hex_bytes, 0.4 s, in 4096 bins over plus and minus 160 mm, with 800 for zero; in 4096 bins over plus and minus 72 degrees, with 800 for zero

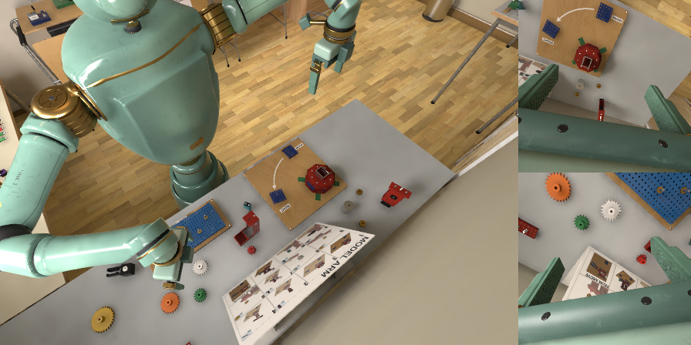R -207 681 118, 1 100 0, 6 0 100, 110. L 180 478 572, 0 100 0, 69 0 72, 110. Base. Camera 913, -1 87 49, 100 1 0

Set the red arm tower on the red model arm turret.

7FB8038008008008000007FE805802800800800000AAFD056E8
